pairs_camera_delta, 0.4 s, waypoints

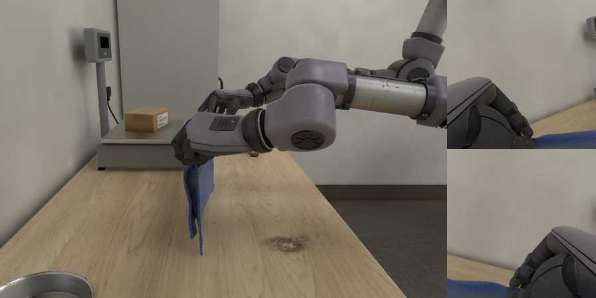R -33 -54 877, -46 86 -23, -87 -48 -6, 2, tips 15 38 125, 21 53 126, 5 56 124, -12 43 56, -28 40 51. L -51 17 621, -40 60 69, 87 49 9, 1, tips 15 -40 125, 21 -55 127, 5 -58 125, -12 -43 56, -28 -40 51. Base. Camera 367, 2 -96 -27

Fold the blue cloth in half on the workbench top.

R: position x=+0 y=+0 z=+0 grip=-2 thumb thumb_x=+1 thumb_y=+14 thumb_z=-5 index index_x=-1 index_y=-11 index_z=-4 middle middle_x=+0 middle_y=-3 middle_z=-1 ring ring_x=+0 ring_y=+0 ring_z=+0 little little_x=+0 little_y=+0 little_z=+0 | L: position x=+0 y=+0 z=+0 grip=-1 thumb thumb_x=+1 thumb_y=-16 thumb_z=-6 index index_x=-1 index_y=+11 index_z=-4 middle middle_x=+0 middle_y=+5 middle_z=-2 ring ring_x=+0 ring_y=+0 ring_z=+0 little little_x=+0 little_y=+0 little_z=+0 | base forward=+0 left=+0 turn_left=+0.0
